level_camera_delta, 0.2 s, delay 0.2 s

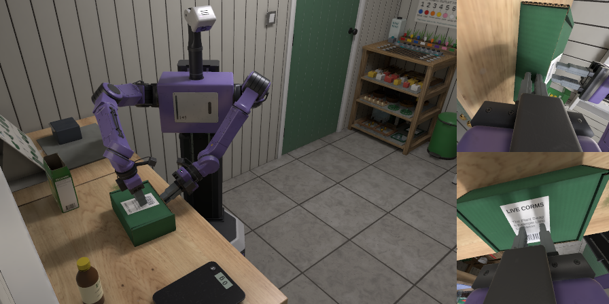R -302 814 1017, 19 97 12, -54 0 84, 28. L -226 847 1065, -75 47 -47, -39 -88 -25, 10. Base. Camera 904, 0 52 85, 100 -1 0

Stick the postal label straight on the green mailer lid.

R541501524507500490501 L499500499500500500499 B500500500
